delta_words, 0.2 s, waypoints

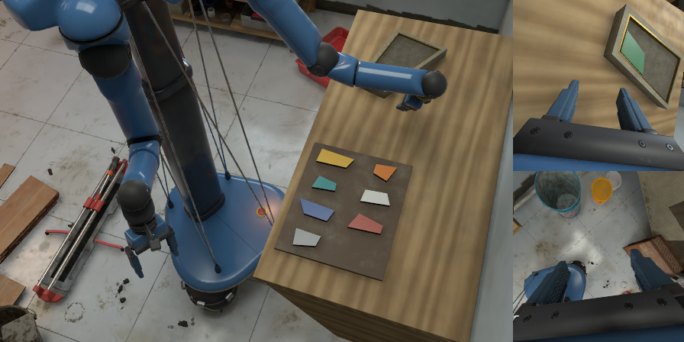R -369 1312 603, 5 95 -32, -77 -17 -61, 94. L 356 1412 1183, -16 84 52, 44 -41 80, 59. Base. Camera 1511, -7 83 55, 100 8 0

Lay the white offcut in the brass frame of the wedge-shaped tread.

R right 0 tipaway 0 L right 3 up 4 near 44 tipaway 2 cw 2 tipright 8 B500500500
